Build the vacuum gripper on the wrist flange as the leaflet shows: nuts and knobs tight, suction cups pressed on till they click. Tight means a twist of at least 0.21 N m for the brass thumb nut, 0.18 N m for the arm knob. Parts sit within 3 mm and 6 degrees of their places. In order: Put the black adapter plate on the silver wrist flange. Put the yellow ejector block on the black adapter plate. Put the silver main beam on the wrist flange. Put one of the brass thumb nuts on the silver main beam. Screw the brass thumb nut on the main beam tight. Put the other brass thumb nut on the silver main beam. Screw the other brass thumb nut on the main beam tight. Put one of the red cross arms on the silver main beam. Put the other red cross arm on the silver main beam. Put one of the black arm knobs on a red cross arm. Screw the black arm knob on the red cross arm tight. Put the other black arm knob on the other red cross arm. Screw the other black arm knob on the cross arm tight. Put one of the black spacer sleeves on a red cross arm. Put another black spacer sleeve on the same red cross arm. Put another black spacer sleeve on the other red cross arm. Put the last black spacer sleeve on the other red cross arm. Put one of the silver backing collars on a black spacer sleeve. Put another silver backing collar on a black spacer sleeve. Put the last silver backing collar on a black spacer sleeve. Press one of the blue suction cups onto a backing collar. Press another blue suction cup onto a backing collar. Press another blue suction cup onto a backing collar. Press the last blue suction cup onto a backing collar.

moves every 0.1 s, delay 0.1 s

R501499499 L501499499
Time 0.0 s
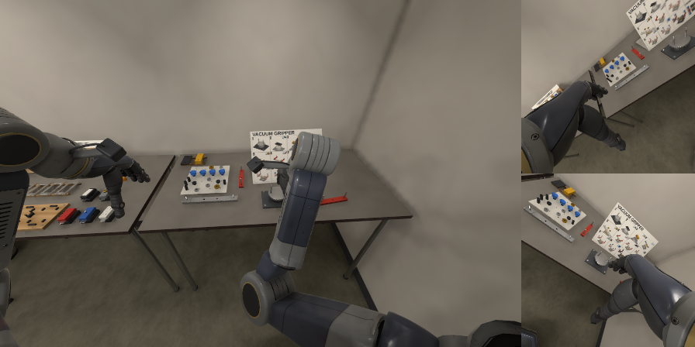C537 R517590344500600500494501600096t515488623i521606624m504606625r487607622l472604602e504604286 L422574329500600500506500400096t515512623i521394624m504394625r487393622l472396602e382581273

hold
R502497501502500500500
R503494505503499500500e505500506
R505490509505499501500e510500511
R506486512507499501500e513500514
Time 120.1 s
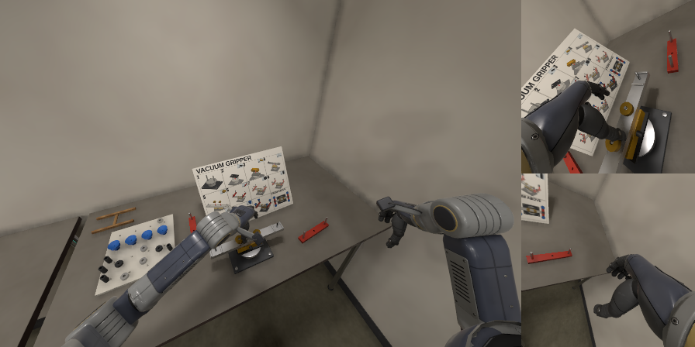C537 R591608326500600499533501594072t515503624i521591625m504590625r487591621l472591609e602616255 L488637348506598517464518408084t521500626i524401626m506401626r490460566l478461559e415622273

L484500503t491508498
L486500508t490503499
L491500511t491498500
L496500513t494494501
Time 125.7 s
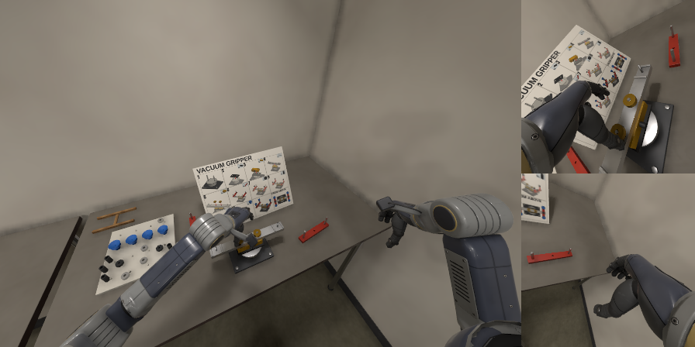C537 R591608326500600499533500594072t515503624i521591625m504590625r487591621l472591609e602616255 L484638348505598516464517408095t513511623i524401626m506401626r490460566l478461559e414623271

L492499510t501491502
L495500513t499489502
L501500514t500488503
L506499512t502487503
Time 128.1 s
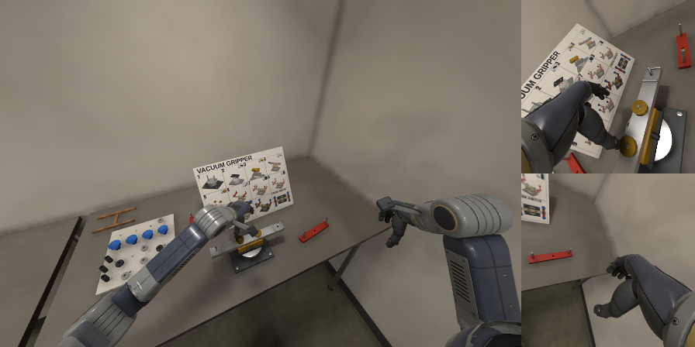C537 R591608326500600499533500594072t515503624i521591625m504590625r487591621l472591609e603616255 L485638355505599516463517409091t506507623i524401626m506401626r490460566l478461559e416620276

L511501487t513500501e503502499
L506501484t512505500e500503495
L499500484t508508499
L493500484t503510498
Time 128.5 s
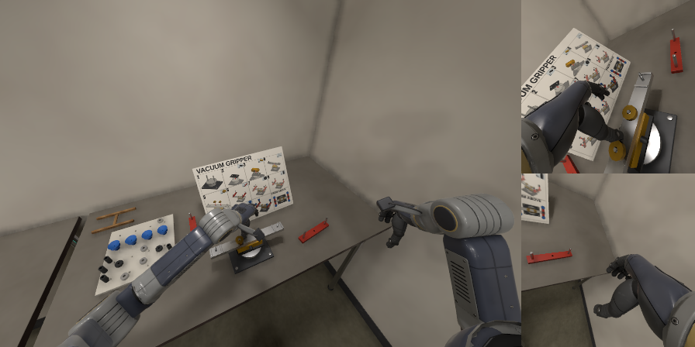C537 R591608326500600499533501594072t515503624i521591625m504590625r487591621l472591609e602616255 L489638351506598517463518409081t518497626i524401626m506401626r490460566l478461559e416621276

L489500489t498506499
L486501494t494503499
L486501500t493501500
L487500506t492499500
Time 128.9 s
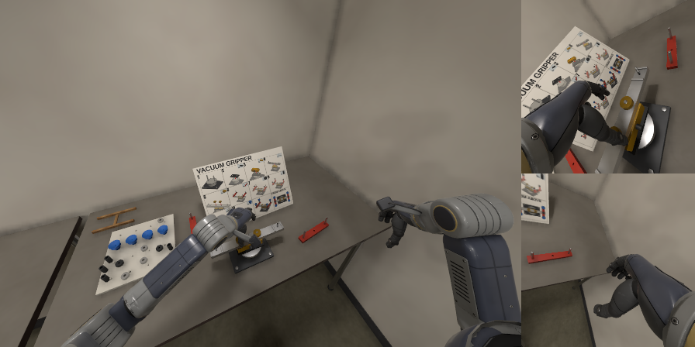C537 R591608326500600499533500594072t515503624i521591625m504590625r487591621l472591609e602616255 L486639347506598517464518408091t521507624i524401626m506401626r490460566l478461559e415623271

L490499511t494497500
L494499514t494494501
L500499515t495492502
L506499513t498491502
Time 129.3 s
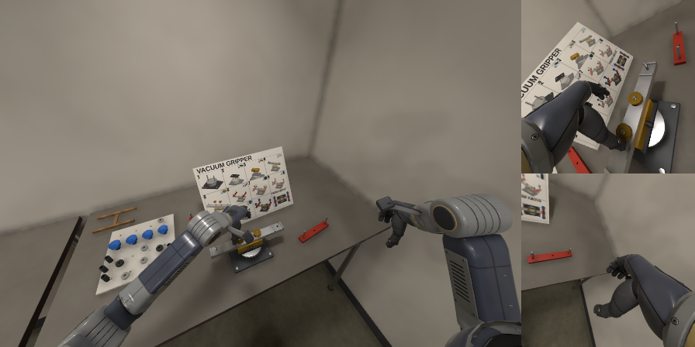C537 R591608326500600499533500594072t515503624i521591625m504590625r487591621l472591609e602616256 L482639351505599516464517408096t513512623i524401626m506401626r490460566l478461559e414622272

L512499508t502491502
L515499503t503495501
L515499497t504498500
L512499491t505501500e504499504
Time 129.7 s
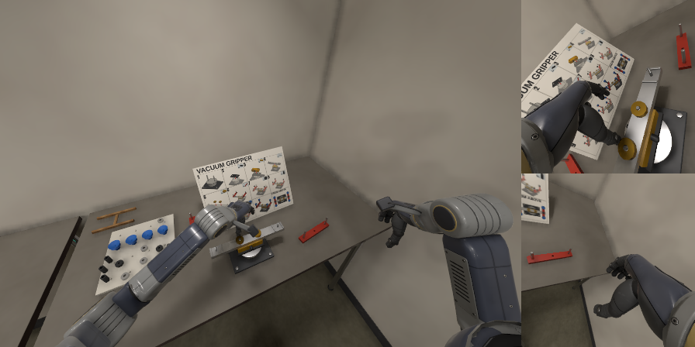C537 R591608326500600499533501594072t515503624i521591625m504590625r487591621l472591609e602616255 L486639355505599516463517409085t511501625i524401626m506401626r490460566l478461559e416620276

L509499487t504503500
L503499485t503505500
L498499484t502507499
L492499485t501511498
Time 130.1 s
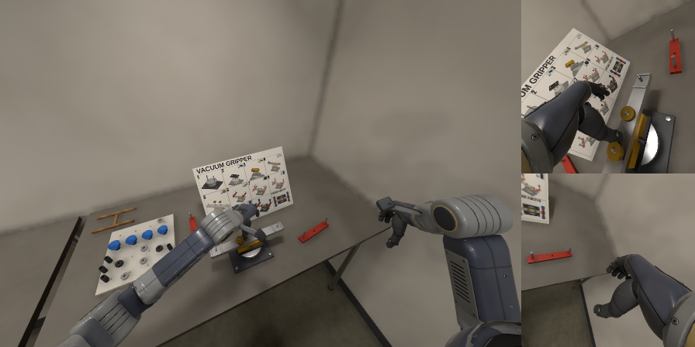C537 R591608326500600499533501594072t515503624i521591625m504590625r487591621l472591609e602616255 L490638351506598517464518409081t515497626i524401626m506401626r490460566l478461559e417621276

L487499489t499509498
L484500495
L485500501t497503499
L486500507t496501500
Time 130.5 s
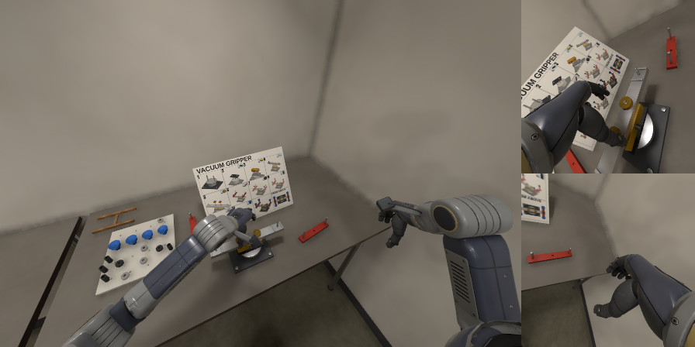C537 R591608326500600499533500594072t515503624i521591625m504590625r487591621l472591609e602616255 L486638347506598517464518408093t518509624i524401626m506401626r490460566l478461559e415623271

L490500511t497499500
L495499514t497496501
L501499513t499494501
L506499512t500491502
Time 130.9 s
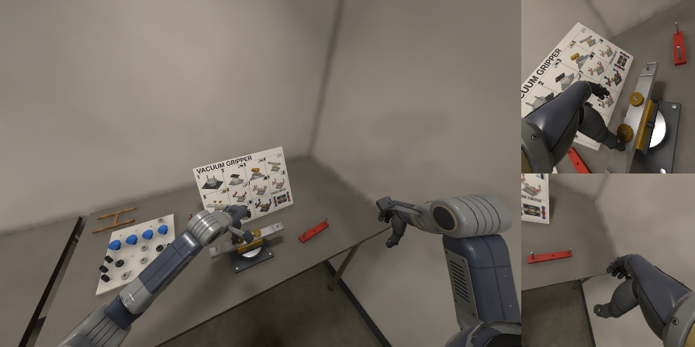C537 R591608326500600499533500594072t515503624i521591625m504590625r487591621l472591609e602616255 L482638351505599516464517408096t514513622i524401626m506401626r490460566l478461559e414622272

L512499508t502491502e503493514
L515499503t504493502
L515498498t506496501
L514495495t507499501
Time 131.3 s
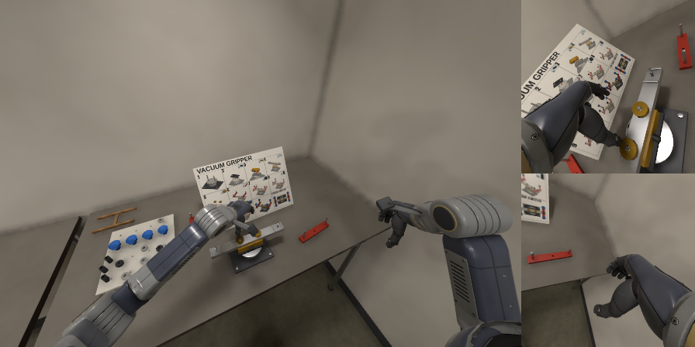C537 R591608326500600499533501594072t515503624i521591625m504590625r487591621l472591609e602616255 L486638355505599516463517409087t510503624i524401626m506401626r490460566l478461559e415619277

L511492494t503502500
L507491494t500503500
L503493496
Lt499502500
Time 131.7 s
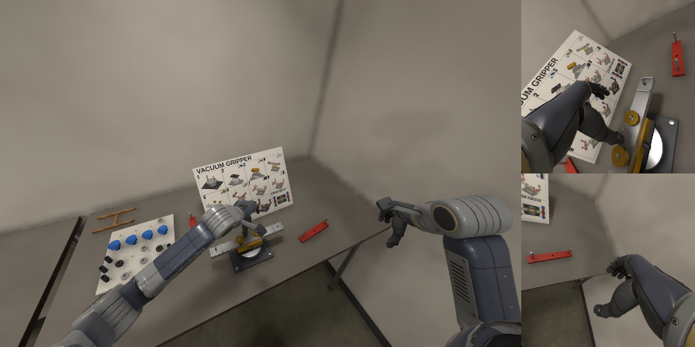C537 R591608326500600499533500594072t515503624i521591625m504590625r487591621l472591609e602616255 L491636354505598517464517409088t516504625i524401626m506401626r490460566l478461559e417619280

hold
hold
hold
L494499490497500501500t500494500i500507500m500508500
L488500482495500502500t500490500i500511500m500511500
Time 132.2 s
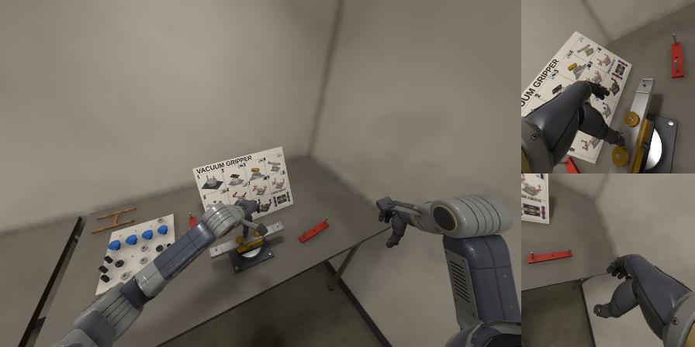C537 R591608326500600499533501594072t515503624i521591625m504590625r487591621l472591609e602616255 L491635353505598517464517408090t515506625i524401626m506401626r490460566l478461559e417618280

L485501479494500502500t500491499i500510499m500511499
L485502479493500502500t500492499i500510499m500512499
L485505479493500502500t500491500i500512500m500512500e492501493
L486508480494500503500t500489500i500507500m500506500
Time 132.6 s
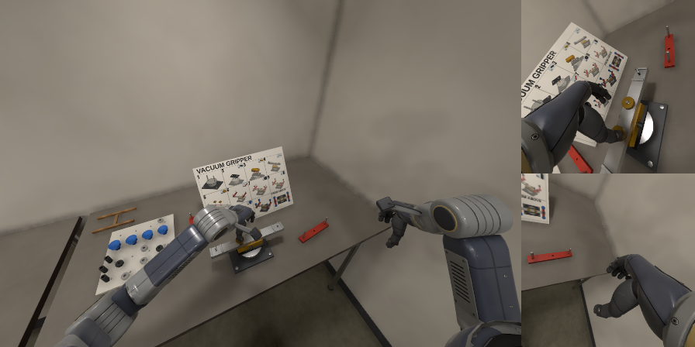C537 R591608326500600499533500594072t515503624i521591625m504590625r487591621l472591609e602616255 L485635345503600508463508407065t515495624i524414625m506415625r490460566l478461559e415620277

L491511486495500502500t500490500i500505500m500505500
L496511493497500501500t500498500
L498507498t501485498i499510499m500510498r500500498l500500499
Lt500498500i500501500m500501500r499500500l501500500
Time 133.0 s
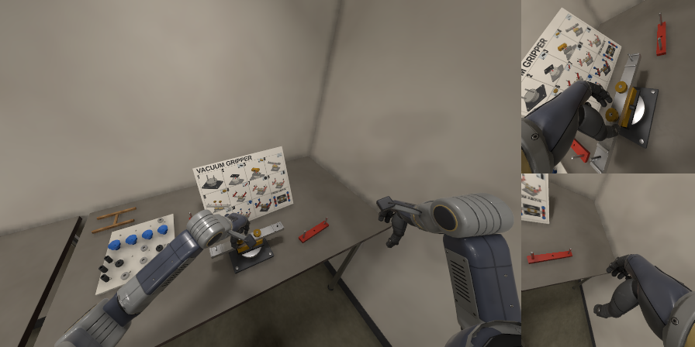C537 R591608326500600499533501594072t515503624i521591625m504590625r487591621l472591609e602616255 L481640339500600501463501407046t515484625i524423625m506424625r490460566l478461559e413621273

L500500499t501483497i499508499m500507499r500500499l501500499
Lt499505500i500497500m500496501r500500501l500500501
Lt499500501i500502501m500502501l500500501
Lt499504501i501509501m500509501
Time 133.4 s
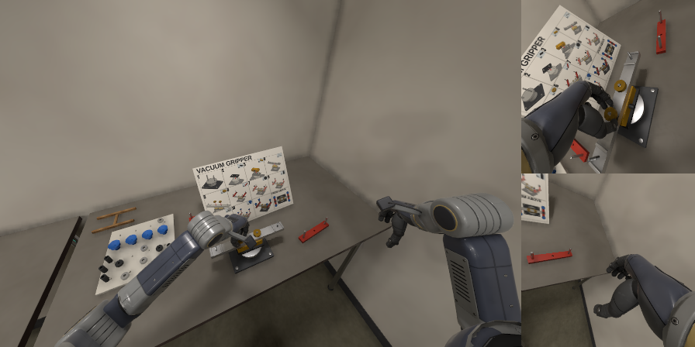C537 R591608326500600499533500594072t515503624i521591625m504590625r487591621l472591609e602616255 L481640339499600501463500407029t516474623i523429624m506430624r490460565l479461559e413621272

hold
Lt501493499i500502499m500502499
Lt502478495i499504498m500505497r500500498l500500498
Lt503466487i498511495m499512493r500500497l501500497
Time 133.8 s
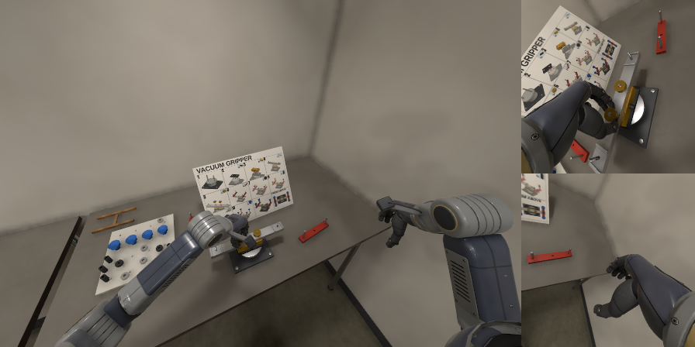C537 R591608326500600499533501594072t515503624i521591625m504590625r487591621l472591609e602616255 L481640339500600501463500407025t515476624i524436625m506435626r490460566l479461560e413621272

L499499499500500500500t505460481i497517493m499518491r500500497
Lt504462482m499519491r500500497l501499497
L499499501500503500500t504462482i498518494m499520491r500500497
L499499501500516500500r500500497l500500498
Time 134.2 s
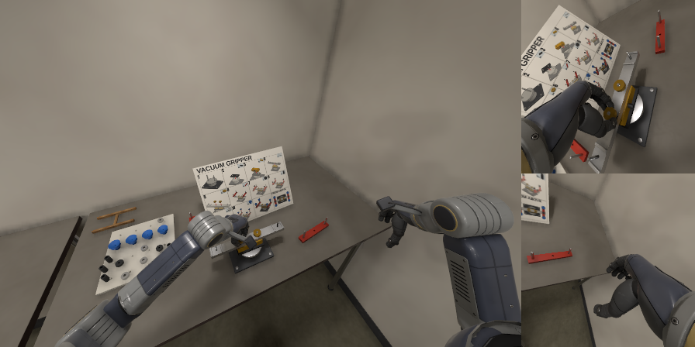C537 R591608326500600499533500594072t515503624i521591625m504590625r487591621l472591609e602616255 L481640339499600500463500407019t516470623i523437624m506435624r490460563l479461556e413621273

L498499500500531500500i498517494r500500497l500500498
L498499500500538500500l500500498
L499499500500539499500t501463483i497516494m502517492r500499497l500499498
L500499500501539499500t499465484m502516493l500499498e488480515
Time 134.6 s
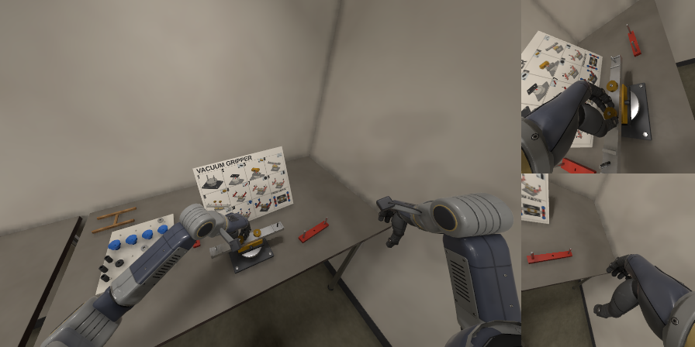C537 R591608326500600499533500594072t515503624i521591625m504590625r487591621l472591609e603616255 L481640339499600500431499428018t519470624i523437625m503437624r490460559l479460553e408617274

L500499500501540499500t497466484i498516494m502514493
L500500499500540500500t494470487i499514495m501512495r500499499l500499499
L500500499500539500500t493468486i499515494m501512494
L500500499500540499500t492469486r499499499
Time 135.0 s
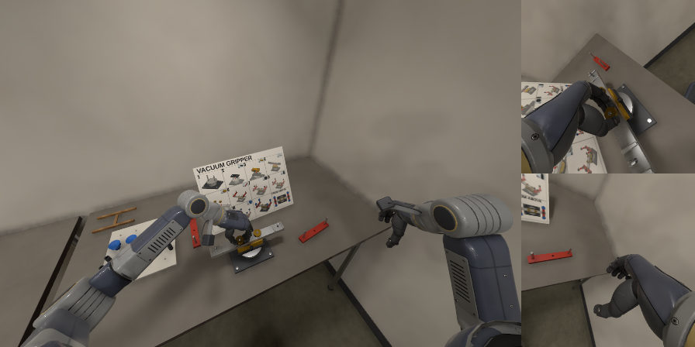C537 R591608326500600499533500594072t515503624i521591625m504590625r487591621l472591609e603616255 L481641339499600500402499479018t522470624i523436625m505438624r490459557l478459551e405609282

L500500499500540499500t490469487m500512495r499499499
L500500499500540500500t488469486
L500499498500537500500t487466484i498518493m500512494r500499500e520479528
L500499499501523500500t485468485i498517494m501513494
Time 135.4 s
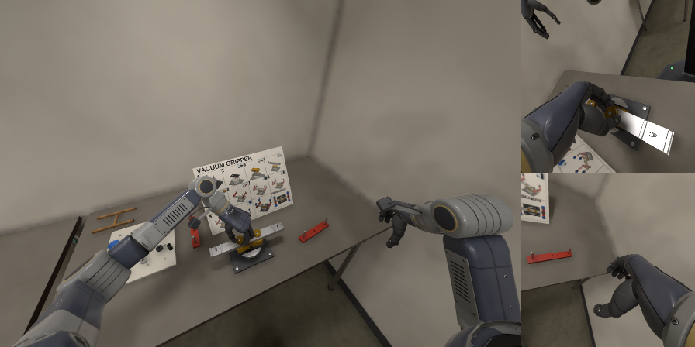C537 R591608326500600499533500594072t515503624i521591625m504590625r487591621l472591609e602616255 L481641339500600500407500537016t526468623i524436624m504438624r490458556l478458551e412602293

L500499499501509500500t482469485i498515494m502512494
L499499500500503500500t481471486i498514495m502513494
Lt483473487i498510497
L502499504
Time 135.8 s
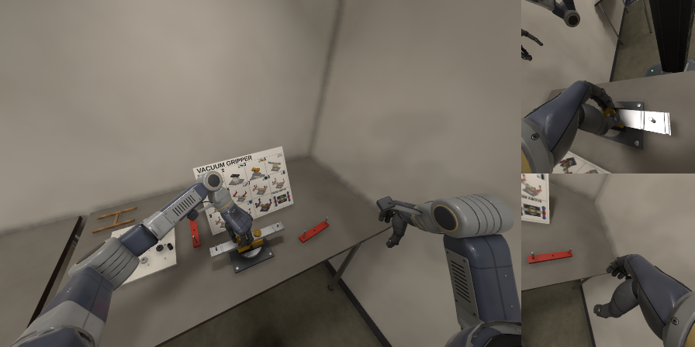C537 R591608326500600500533500594072t515503624i521591625m504590625r487591621l472591609e603616256 L481640338500600500417500555012t524465623i524440623m506436624r490457556l478458551e415598297

Lt490480492i499506498m500512496
Lt495493498i500502499m500504499
Lt500501500i500499500m500499500
Lt499502500i500499500m500498500
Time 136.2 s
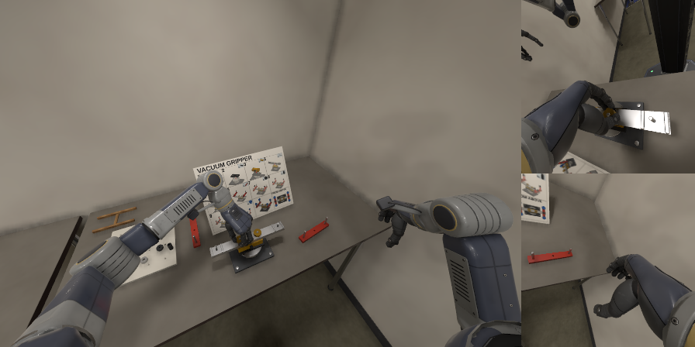C537 R591608326500600499533500594072t515503624i521591625m504590625r487591621l472591609e603616256 L481640339500600499417501556014t525466623i524439624m507435625r490457556l478458551e415598298

Lt497502500i500498500m500497500
Lt496503500i500497500m500496500
Lt491513501i500488501m500491500r500501502l501502502
Lt488516501i500487501m500493500r500502506l501502505
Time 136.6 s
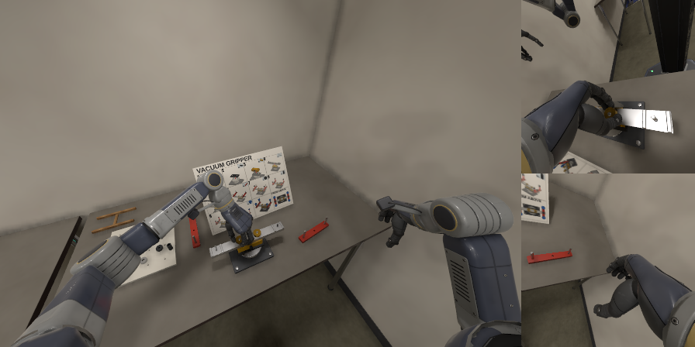C537 R591608326500600499533500594072t515503624i521591625m504590625r487591621l472591609e603616255 L481640339500600499417501556020t528469623i524436624m507432625r490457556l478458551e415598298

Lt488512500i500492500r500501504l501502505
Lt495503500i500498500l500501502
Lr500500502l500500502
Ll500500502
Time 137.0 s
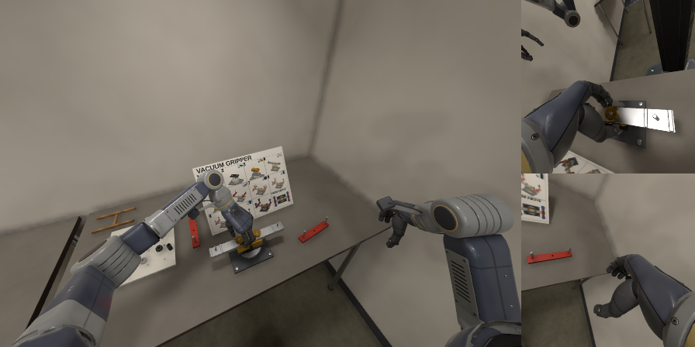C537 R591608326500600499533501594072t515503624i521591625m504590625r487591621l472591609e602616255 L481640339500600500417500556044t514484624i524424625m507425625r490459561l479461556e415598297

L499500498501496500500r500500502
L499500498501478500500r500500502l500500502
L499500499500458500500r500500502
L498499499500450500500r500500502e477522465
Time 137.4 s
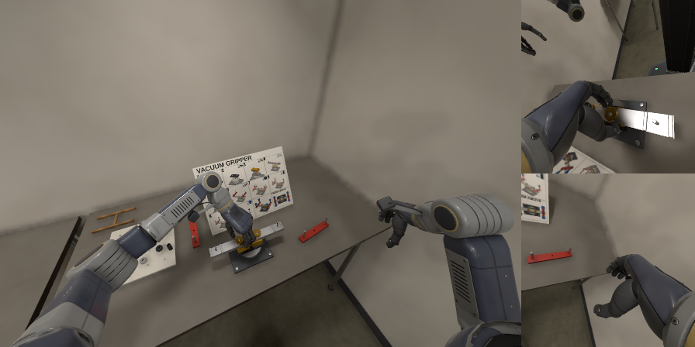C537 R591608326500600499533501594072t515503624i521591625m504590625r487591621l472591609e602616255 L481641339500600501410499543043t515482624i524425625m507425625r490459564l478461558e412600294

L499499498500448500500l501500501
L500499498500448500500r500501501
L501499499501452499500
L501498500501470499500
